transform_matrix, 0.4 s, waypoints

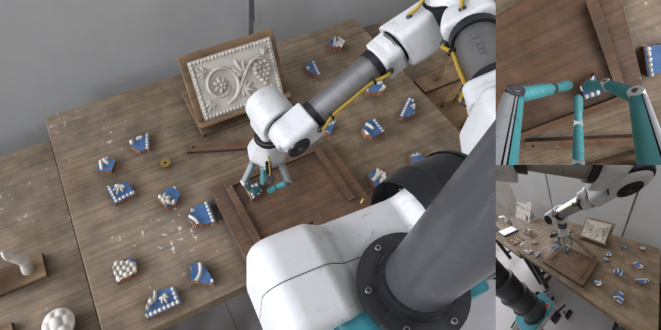R 406 -82 76, 1 1 -100, 76 65 1, 17, tips 0 -17 199, 12 7 198, -12 6 198. Base. Camera -75 159 997, 50 -21 -84, -38 -93 0
matrix: -0.645 0.764 0.006 0.406 0.764 0.645 0.010 -0.082 0.004 0.011 -1.000 0.076; gripper: 0.017; thumb: 0.000 -0.017 0.199; index: 0.012 0.007 0.198; middle: -0.012 0.006 0.198
base: 0.000 0.000 0.000

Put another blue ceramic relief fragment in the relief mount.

matrix: -0.839 0.544 0.002 0.402 0.544 0.839 0.014 -0.090 0.006 0.013 -1.000 0.075; gripper: 0.005; thumb: 0.000 -0.008 0.197; index: 0.004 0.003 0.196; middle: -0.004 0.002 0.196
base: 0.000 0.000 -0.001
